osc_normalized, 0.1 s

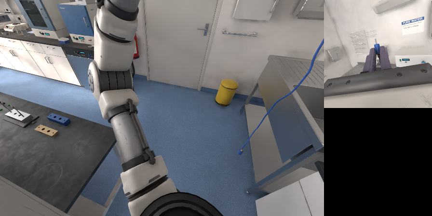R 551 -124 848, 41 -89 21, -91 -42 0, 11. Base. Head 20 44. Camera 246 29 660, 68 25 -69, 35 -94 0

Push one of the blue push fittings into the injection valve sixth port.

[0.000, 0.000, 0.000, 0.000, 0.000, 0.000, 1.00, -0.016, 0.000, 0.001, 0.000, 0.000]
